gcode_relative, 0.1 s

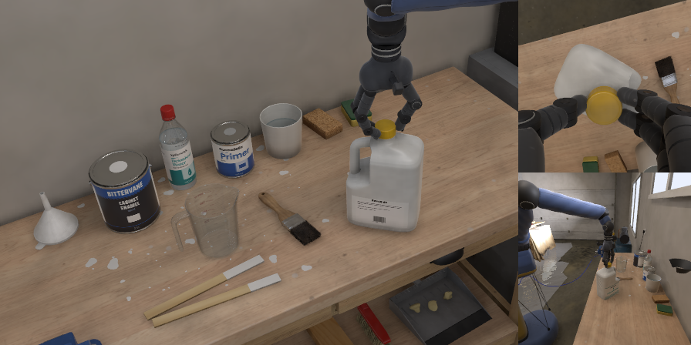R 534 -778 273, -1 0 -100, 88 47 -1, 36, tips 0 -32 176, 15 24 176, -15 28 177. Camera 279 430 1174, 33 -70 -64, -93 -35 -10

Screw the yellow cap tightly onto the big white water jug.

G91 G1 X0.6 Y-0.9 Z-0.3 A0.0 B0.1 C-4.5 S20.7
